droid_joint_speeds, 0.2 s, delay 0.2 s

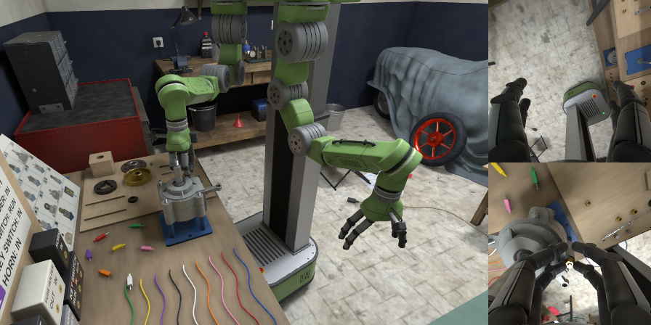R joints -40 1 84 19 132 132 -62, 447 111 163, 0 0 -100, -59 -81 0, 4, tips 18 -9 146, 18 11 146, -18 13 147, -18 -13 146. L joints 85 -16 49 79 59 -146 122, 114 573 70, 0 0 -100, 85 -53 0, 126, tips 18 74 147, 18 -74 147, -18 -74 147, -18 74 147. Torso joints 716. Base. Camera 693 832 645, -47 -71 -52, -83 55 -1

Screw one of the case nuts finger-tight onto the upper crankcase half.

[0.01, -0.06, -0.04, 0.16, -0.05, 0.09, 0.57, 1.00, 0.000, -0.001, -0.001, 0.000, -0.003, 0.000, 0.000, 0.001, 0.000, 0.000, 0.001, -0.001, 0.00, 0.00, 0.00, 0.00, 0.00, 0.00, 0.00, 0.00, 0.000, 0.000, 0.000, 0.000, 0.000, 0.000, 0.000, 0.000, 0.000, 0.000, 0.000, 0.000, 0.000, 0.000, 0.000, 0.00]
